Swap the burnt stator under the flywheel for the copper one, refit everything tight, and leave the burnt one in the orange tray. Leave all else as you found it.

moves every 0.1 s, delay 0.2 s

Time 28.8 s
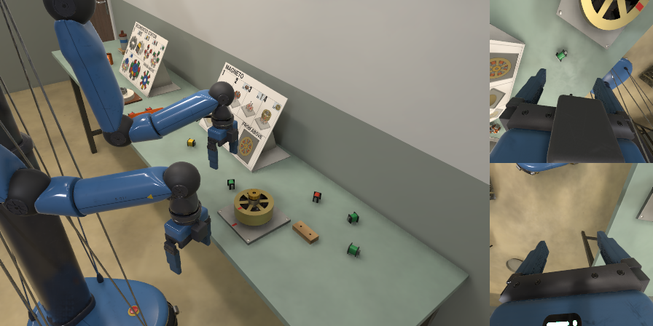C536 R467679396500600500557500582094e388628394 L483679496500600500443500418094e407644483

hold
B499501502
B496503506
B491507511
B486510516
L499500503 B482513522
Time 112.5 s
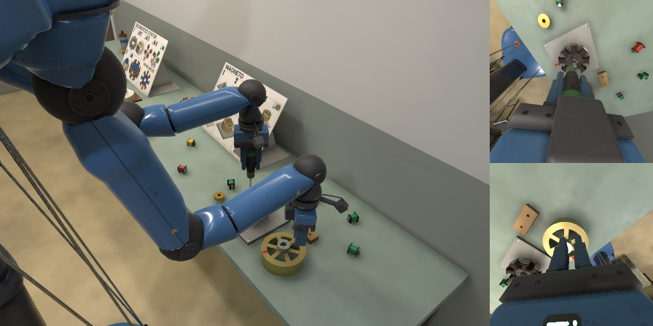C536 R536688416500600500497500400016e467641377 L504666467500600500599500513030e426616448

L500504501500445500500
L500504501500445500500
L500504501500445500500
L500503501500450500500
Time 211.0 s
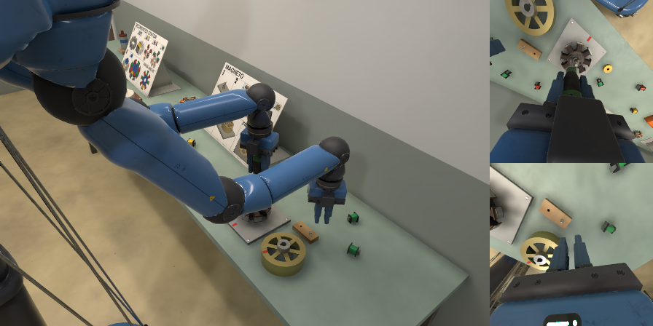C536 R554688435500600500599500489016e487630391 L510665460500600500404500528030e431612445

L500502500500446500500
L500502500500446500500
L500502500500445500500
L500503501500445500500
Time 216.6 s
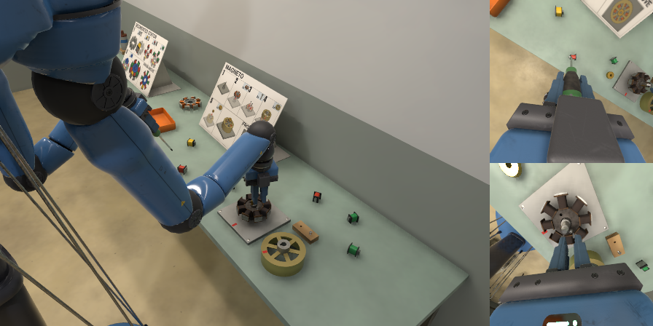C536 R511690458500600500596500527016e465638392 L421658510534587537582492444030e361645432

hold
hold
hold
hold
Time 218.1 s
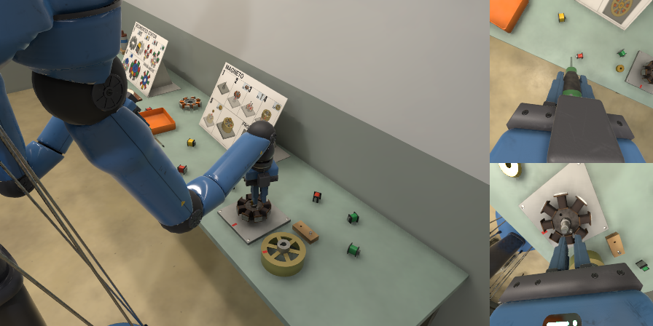C536 R511690458500600500596500527016e465638392 L417656509534585540577500436030e358645428

R499518500
R499514500
R500508500
R500503500
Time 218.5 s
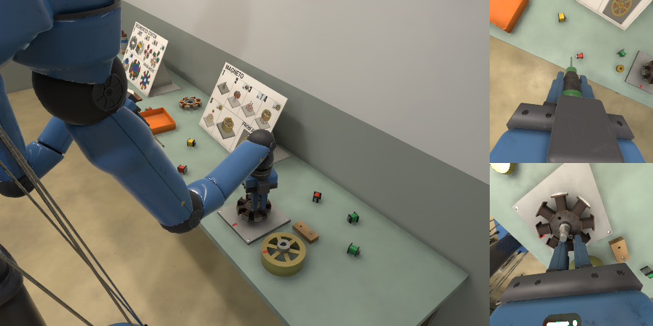C536 R511698458500600500596500528016e465638392 L417656509533585540577500436030e358645428

hold
R500500500500500500497
hold
hold
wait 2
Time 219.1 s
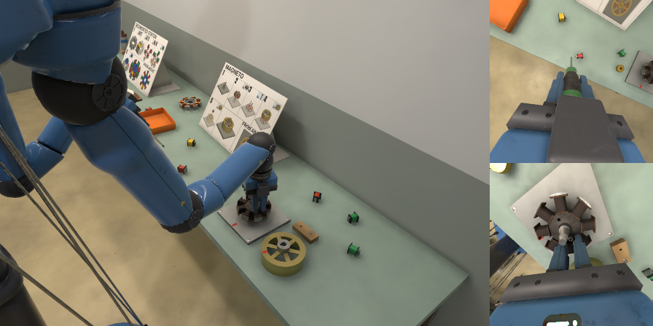C536 R511699458500600500596500527016e465638392 L417656509534585540577500436030e358645428

R500500499500500500497
hold
R500500500500500500497
hold
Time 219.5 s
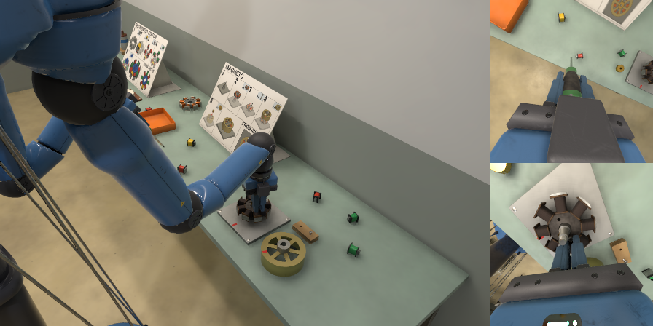C536 R511699458500600500596500528009e464638392 L417656509534585540577500436030e358645428

hold
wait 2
R499493500
R500484500
R502476499
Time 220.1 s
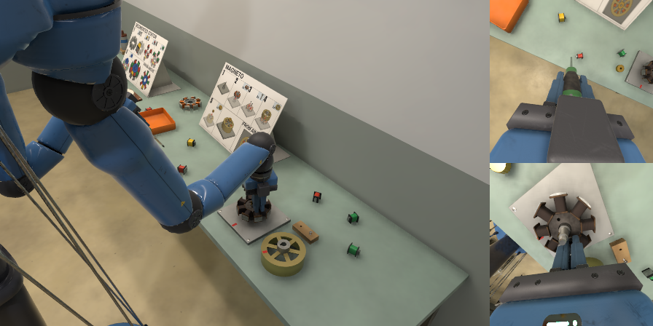C536 R511699458500600500596500527008e465638392 L417656509534585540577500436030e358645428

R505473498500501500500
R516481497500504500500
R529493495500507500500
R540501491500509500500 L500500500
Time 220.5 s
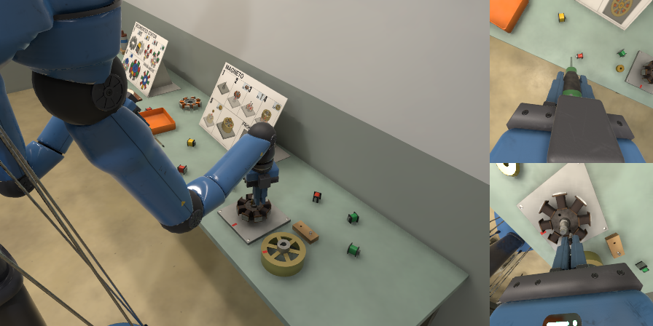C536 R512690457500600500596500527008e465638392 L417656509534585540577500436030e358645428

R547505487500510500500
R548505484500510500500
R545506482500509500500
R533514485500507499500
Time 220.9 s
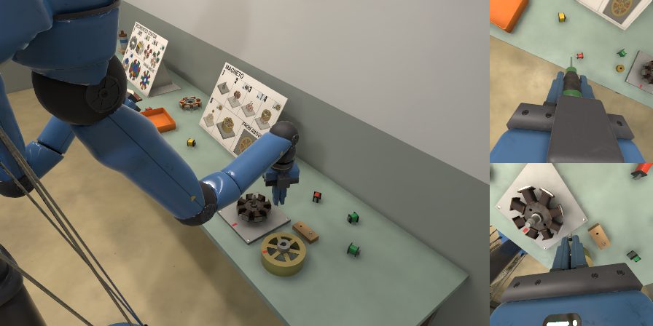C536 R528689454500600500599500514008e473635395 L416656509534585540577500436030e358645427

R520522489500504499500
R509522495500502499500
R502517499
R499509500
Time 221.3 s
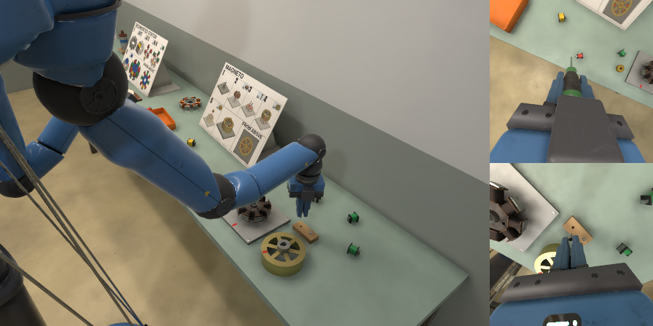C536 R543696447500600500600500504008e482631396 L417656509533585540577500436030e358645427

R499503500
R500500500
hold
hold
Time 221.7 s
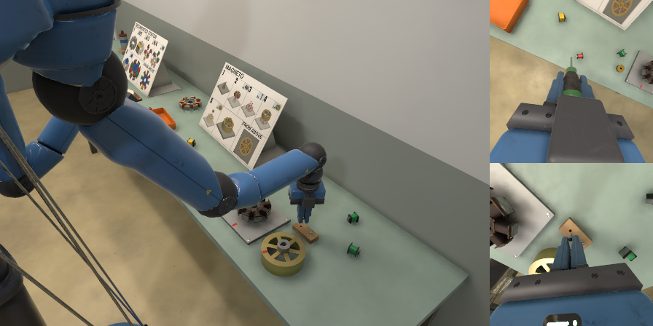C536 R544700447500600500600500503008e483630396 L416656509534585540577500436030e358645427

R500500500
R500502501
R499503501
R499504501
R499504501
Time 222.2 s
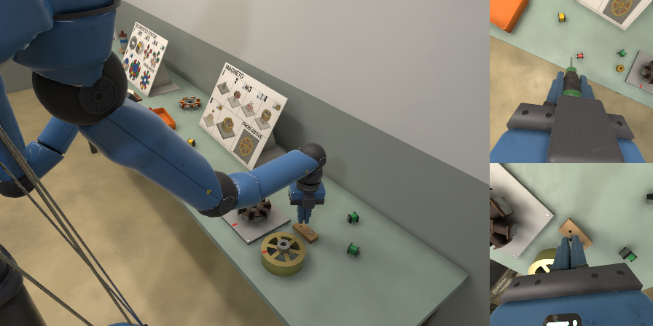C536 R544701448501600500600499503008e483630396 L416656509534585540577500436030e358645427

R500503501
R500503501
R500503500
R500504499
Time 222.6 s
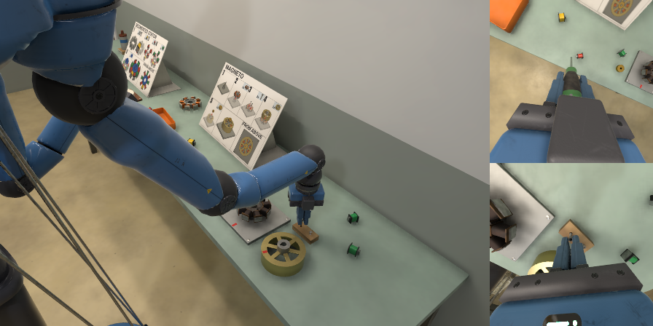C536 R543703448501600500600499503008e483630397 L416656509534585540577500436030e358645427

R500504499
R500504500
R500504500
R500504500
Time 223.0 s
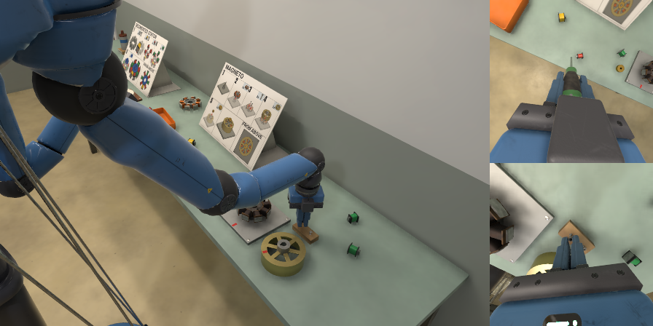C536 R543705448501600500600499503008e483630397 L416656509534585540577500436030e358645427

R500504500
R500503500
hold
hold
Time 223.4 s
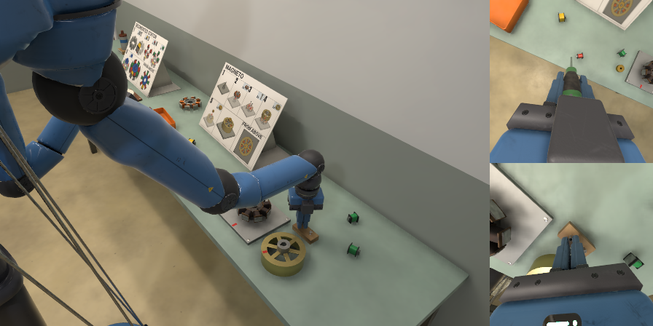C536 R544707448501600500600499503008e484629397 L416656509534585540577500436030e358645427

hold
R499500499500500500508
hold
hold
hold
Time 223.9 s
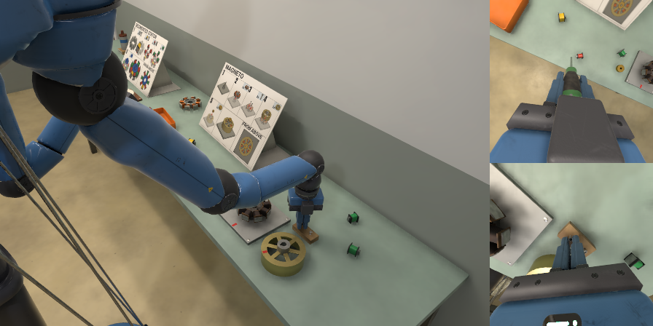C536 R543707448501600500600499503008e484629397 L416656509534585540577500436030e358645427

hold
hold
hold
hold
